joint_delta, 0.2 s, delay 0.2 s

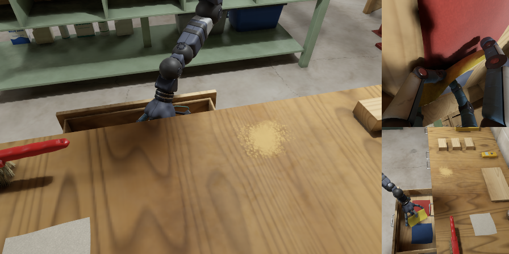R joints 65 -8 87 0 -47 0, 158 -337 638, 22 -48 -85, 36 -77 53, 2, tips 0 -7 142, 90 0 145, 2 11 143, -99 0 142. Torso joints 669. Base. Camera 755 -596 1355, -58 40 -71, 57 82 -1

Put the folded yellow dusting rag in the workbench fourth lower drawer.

R500501500500500500521t500486505i521500488m498509504r483500487 B500500500
